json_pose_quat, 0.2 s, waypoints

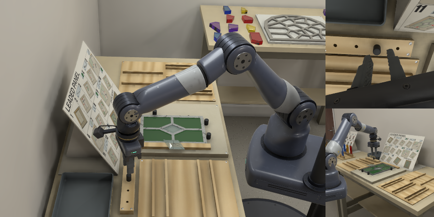R 515 367 55, 0 -1 -100, 63 -77 1, 28. Base. Camera 162 1225 966, 23 -77 -60, -95 -31 4
{"arm": {"position": [0.515, 0.367, 0.055], "rotation": [0.003, 0.942, 0.336, -0.001], "gripper": 0.028}, "base": [0.000, 0.000, 0.000]}

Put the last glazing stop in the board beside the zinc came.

{"arm": {"position": [0.514, 0.370, 0.053], "rotation": [0.001, 0.942, 0.336, 0.000]}}
